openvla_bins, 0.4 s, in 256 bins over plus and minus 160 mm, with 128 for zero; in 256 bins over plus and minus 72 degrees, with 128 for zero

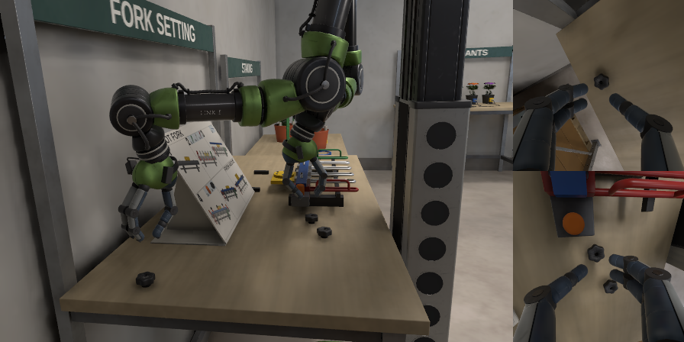R 137 55 1030, 22 95 23, 97 -19 -14, 29, tips 0 -23 145, 12 23 147, -12 23 147. L -212 117 754, -17 98 6, 63 6 78, 29, tips 0 24 145, 12 -22 146, -12 -22 147. Base. Camera 396, -4 -97 -24

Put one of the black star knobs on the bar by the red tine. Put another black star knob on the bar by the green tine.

128 131 128 128 128 128 58 128 128 128 128 128 128 128 128 128 129 153 131 131 120 121 58 128 128 128 128 128 128 128 128 128 128 128 128
